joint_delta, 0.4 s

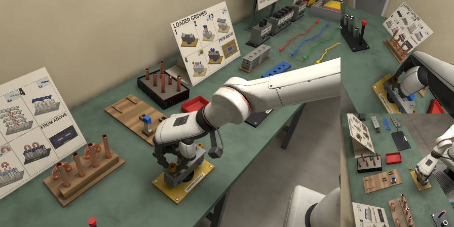R joints -7 -11 133 -3 25 -12, 526 82 110, 0 -1 -100, 99 17 0, 8, tips 21 46 176, 22 89 178, 10 62 91, -14 59 81, -31 59 73. Torso joints 430. Base. Camera 314 508 724, 35 -67 -66, -88 -47 1

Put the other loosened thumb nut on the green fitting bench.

R512493476552542400492t501511497i501488496m500502498r500502498l500501499 B500500500
